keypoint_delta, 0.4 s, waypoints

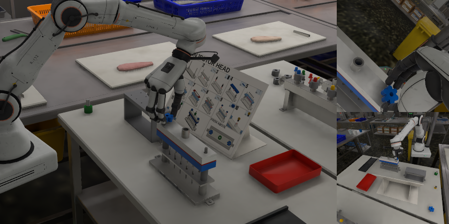R 23 766 1445, 0 100 0, -69 0 -72, 41, tips 20 32 177, 34 93 179, 9 95 178, -15 61 80, -31 59 73. Base. Camera 1811, 2 46 89, 100 -4 0

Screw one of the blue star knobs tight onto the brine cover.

R500500500511500513487500488t502495500i499513499m500511500r500497511l501497509 B500500500
